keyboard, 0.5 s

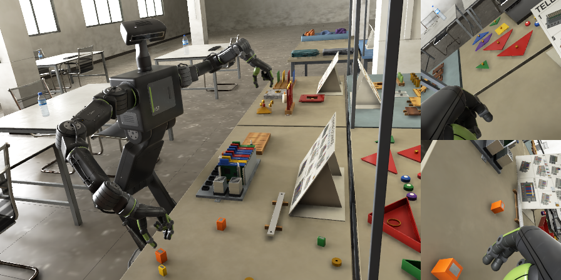R -220 664 908, 27 93 -26, 69 0 72, 35, tips 15 22 124, 23 72 126, 6 71 126, -10 40 66, -21 39 60. L 229 419 1770, 0 100 0, -97 0 24, 35, tips 15 -12 124, 15 -81 126, 6 -43 74, -10 -41 66, -22 -39 59. Base. Camera 756, -4 36 93, 100 10 0

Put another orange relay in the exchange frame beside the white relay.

R> a9 f24 w10 z2 middle 0 2 0 L> x1
